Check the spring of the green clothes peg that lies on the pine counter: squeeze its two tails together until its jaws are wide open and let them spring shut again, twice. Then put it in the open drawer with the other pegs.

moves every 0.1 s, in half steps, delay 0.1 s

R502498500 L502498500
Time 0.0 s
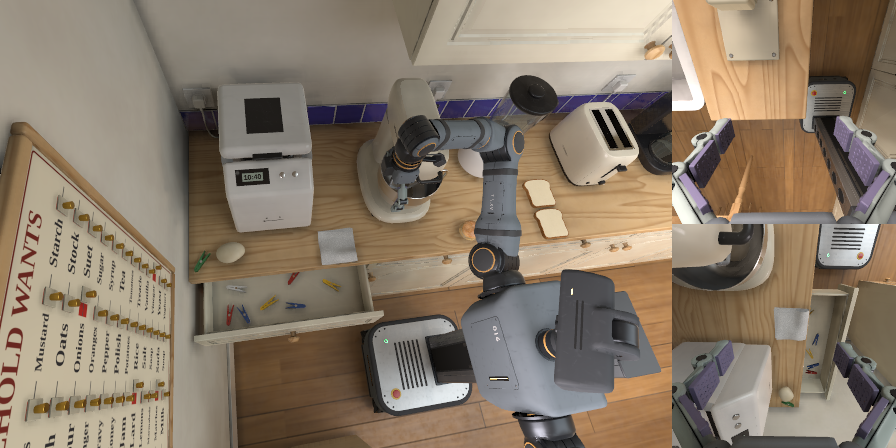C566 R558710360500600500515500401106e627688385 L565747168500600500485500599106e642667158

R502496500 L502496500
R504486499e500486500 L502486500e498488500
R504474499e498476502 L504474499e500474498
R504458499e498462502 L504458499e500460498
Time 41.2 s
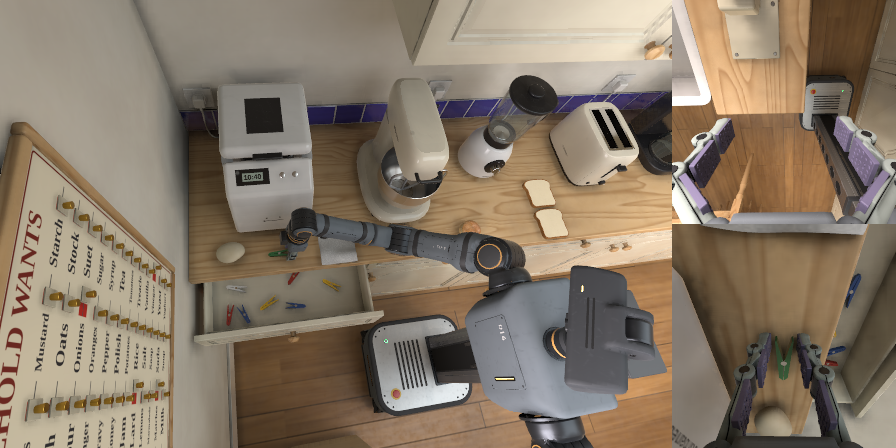C566 R494788343484599498516500401029e579763346 L565739168500600500485500599106e643659158

R502498500
hold
hold
hold
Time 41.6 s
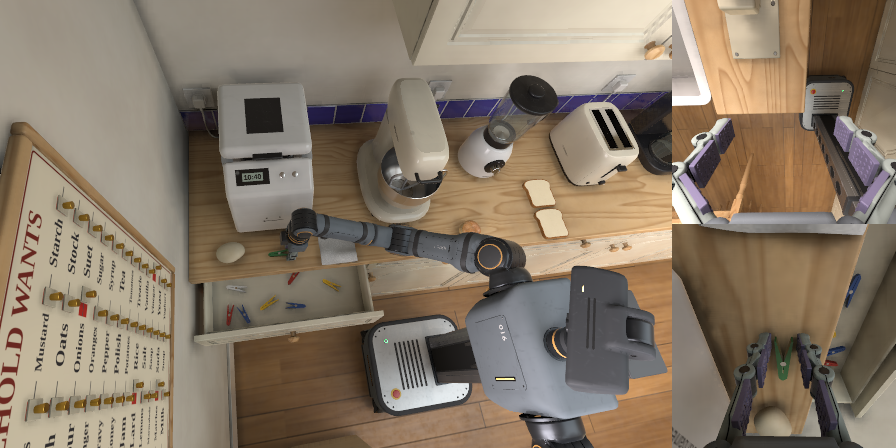C566 R494788342484599498516500401030e579763346 L565739168500600500485500599106e642659158

hold
hold
R502498502500500500470
hold
hold
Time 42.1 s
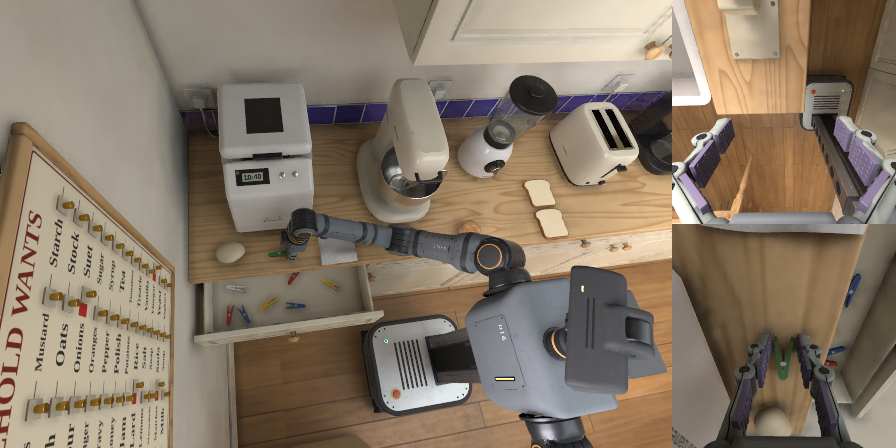C566 R494788342484599498516500401022e579763346 L565739168500600500485500599106e643659158

hold
hold
hold
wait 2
R502498500500500500518
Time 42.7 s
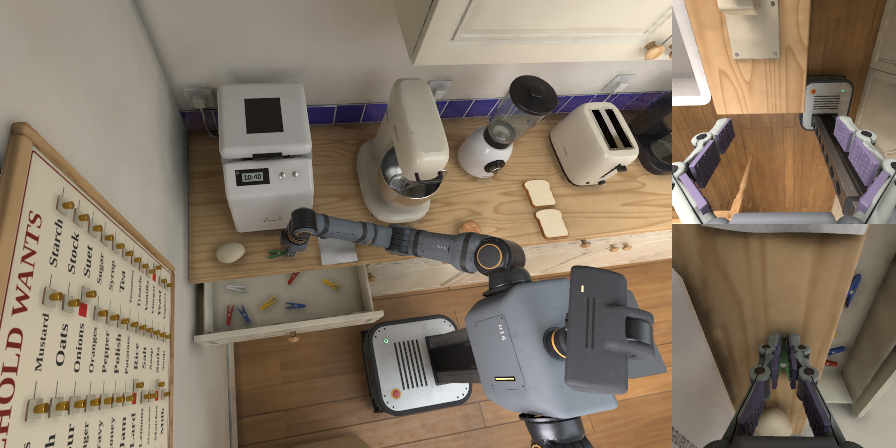C566 R494788343484599498516500401008e579763346 L565739168500600500485500599106e643659158

hold
hold
hold
hold
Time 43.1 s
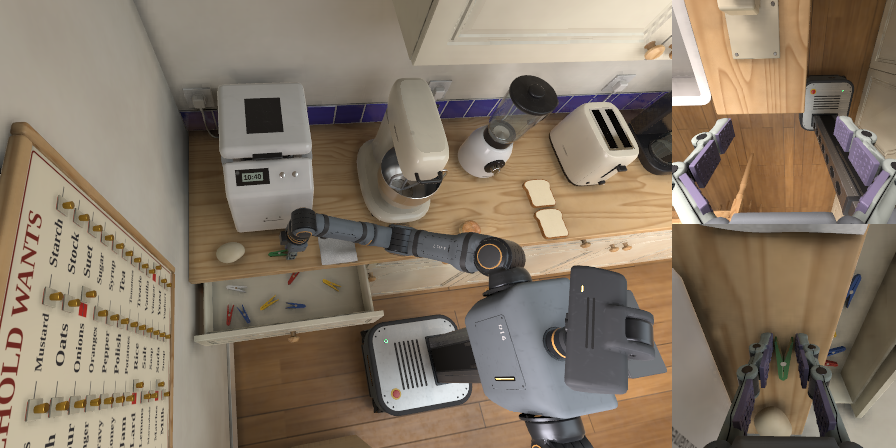C566 R494788343484599498516500401026e579763346 L565739168500600500485500599106e643659158

hold
R504498499500500500474
hold
hold
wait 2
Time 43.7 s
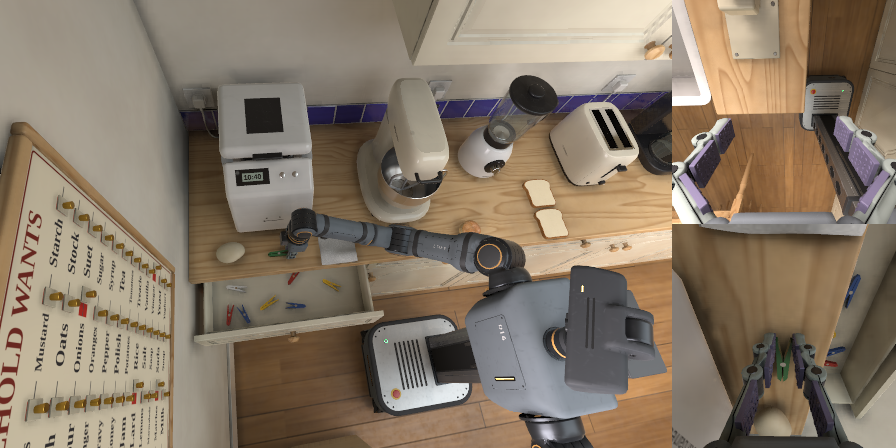C566 R494788342484599498516500401014e579763346 L565739168500600500485500599106e643659158

hold
hold
hold
R502498502500500500518
hold
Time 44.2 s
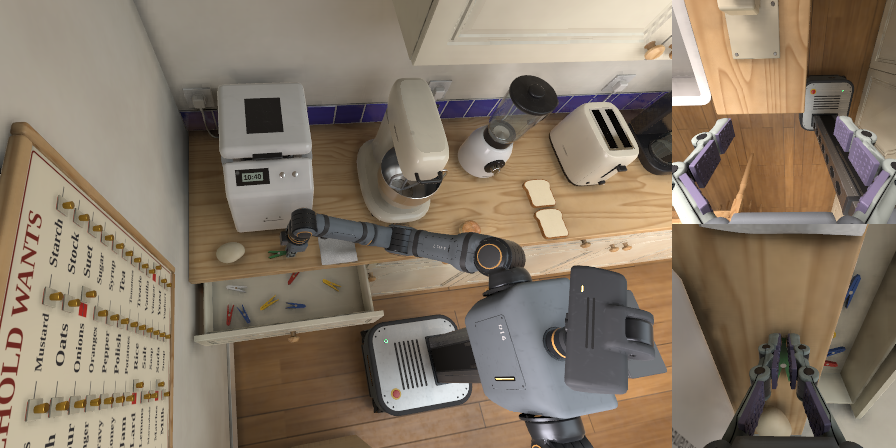C566 R494788342484599498516500401010e579763346 L565739168500600500485500599106e643659158

hold
hold
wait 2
R502498500500500500491
hold
